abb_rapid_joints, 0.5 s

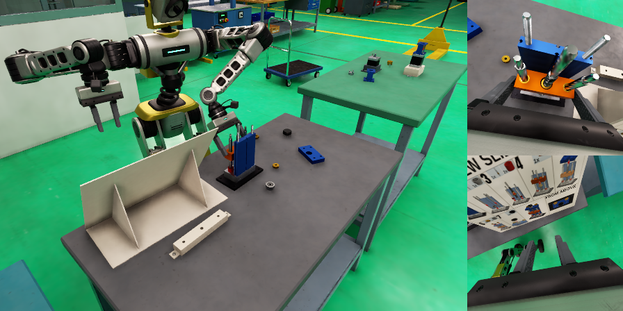R joints 109 81 -91 116 -84 98 -145, 377 -366 293, 14 0 -99, 0 -100 0, 40. L joints 104 5 -128 107 -126 71 -52, 469 29 122, 63 13 -76, 20 -98 0, 108. Torso joints 426. Base. Camera 1233 -534 703, -68 49 -55, 59 81 0
T_ROB_R: MoveAbsJ [109.3,81.2,-90.8,115.7,-83.9,98.5,-145.3], vmax, fine, tool0;
T_ROB_R: g_MoveTo 39.6;
T_ROB_L: MoveAbsJ [104.1,4.5,-127.8,107.1,-126.1,70.9,-51.7], vmax, fine, tool0;
T_ROB_L: g_MoveTo 107.5;
Set_torso [426.2];
Set_base [0.0,0.0,0.0];

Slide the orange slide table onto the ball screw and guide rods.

T_ROB_L: MoveAbsJ [103.7,4.3,-128.0,106.8,-126.4,70.9,-51.5], vmax, fine, tool0;
T_ROB_L: g_MoveTo 110.0;
